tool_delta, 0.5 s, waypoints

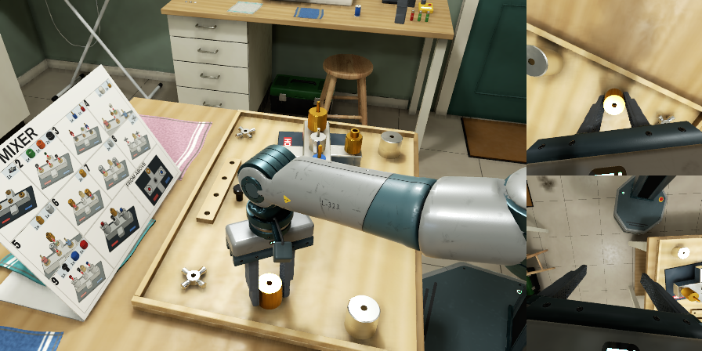R 379 423 1232, 0 100 0, -42 0 -91, 128. L 9 656 495, 0 100 0, -94 0 -33, 44. Base. Camera 687, 0 63 78, 100 0 0

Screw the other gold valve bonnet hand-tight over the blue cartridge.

R500500500500500500500 L497496484500500492492 B500500500
